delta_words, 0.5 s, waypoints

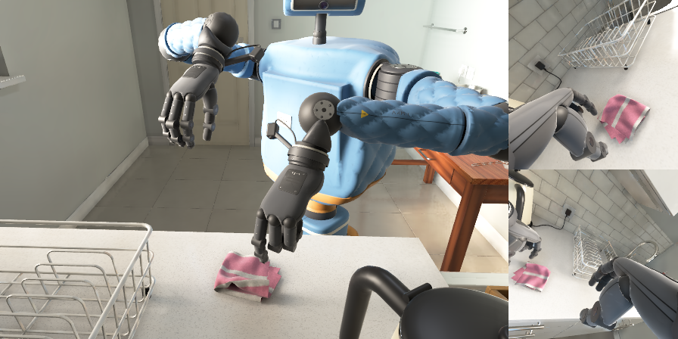R -111 226 621, -3 99 -11, -50 -12 -86, 45, tips 17 16 124, 26 77 125, 6 78 125, -15 78 121. L 40 356 457, 3 100 5, 55 -6 83, 34, tips 17 -11 124, 27 -80 125, 6 -44 75, -13 -40 67. Camera 1346, 0 43 90, 100 1 0

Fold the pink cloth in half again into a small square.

R right 0 open 1t500499500i500501500m500500500r500500500 L left 3 down 19 away 15 tipaway 3 ccw 4 tipright 2 close 18t500492500i499509499m500500499r500500500
